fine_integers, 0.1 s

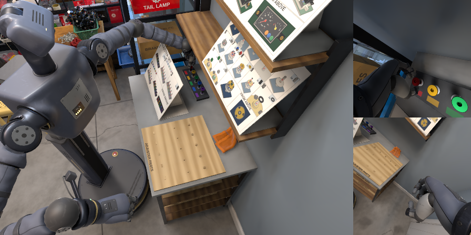R 441 -300 352, 0 0 -100, 76 65 0, 11, tips 17 28 107, 17 66 108, 6 43 74, -10 40 66, -21 39 60. L 383 742 77, 0 -14 -99, -7 -99 14, 30, tips 15 -24 124, 24 -69 125, 6 -70 125, -10 -40 65, -22 -40 57. Base. Camera 661 -401 1082, -19 55 -81, 95 31 -1
44129,-30045,35179,-13165,-28474,-43,1133,1697,2831,10661,1726,6594,10834,641,4334,7387,-957,4012,6574,-2092,3904,5957,38297,74230,7671,29998,-1036,12,2996,1457,-2440,12442,2390,-6922,12535,599,-6951,12539,-955,-4047,6516,-2172,-4002,5720,0,0,0

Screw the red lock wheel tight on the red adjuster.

44161,-30043,35165,-13162,-28469,-44,1163,1697,2837,10660,1711,6580,10823,639,4340,7308,-962,4004,6573,-2133,3905,5888,38259,74264,7356,29416,5871,393,3023,1469,-2418,12445,2390,-6874,12545,598,-6958,12535,-954,-4063,6535,-2172,-4019,5863,0,7,-3
